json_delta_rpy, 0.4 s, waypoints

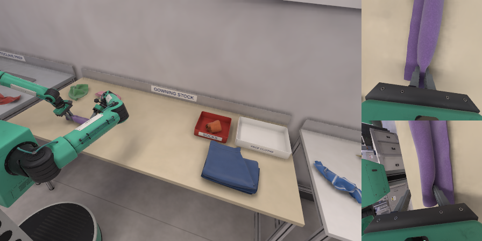R 570 -62 45, -77 23 -60, 61 -1 -79, 61. L 579 126 24, 21 -21 -96, -97 3 -22, 13. Base. Camera -236 -860 901, 76 18 -62, 29 -96 7

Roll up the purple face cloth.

{"right": {"position": {"x": 20.1, "y": 0.0, "z": 2.4}, "rotation": {"roll": -0.3, "pitch": -8.5, "yaw": 0.0}, "grip": 0.58}, "left": {"position": {"x": -0.2, "y": 0.4, "z": -0.1}, "rotation": {"roll": 0.2, "pitch": 0.6, "yaw": 0.2}, "grip": 0.07}, "base": {"forward": 0.0, "left": 0.1, "turn_left": 0.0}}
